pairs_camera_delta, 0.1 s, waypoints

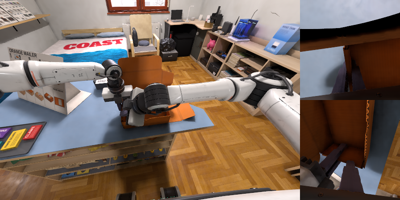R -124 64 477, -55 27 79, -8 92 -37, 0. L -141 68 567, 0 69 72, 99 -12 11, 9. Base. Head -6 46. Camera 472, 0 -70 -72

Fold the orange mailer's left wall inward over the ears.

R: position x=+3 y=+17 z=+18 rotation rx=-1.7 ry=+2.0 rz=-1.7 | L: position x=-3 y=+8 z=+7 rotation rx=-1.0 ry=-0.5 rz=+0.0 grip=-2 | base forward=+0 left=+0 turn_left=+0.0 | head pan=-0.5 tilt=-0.3
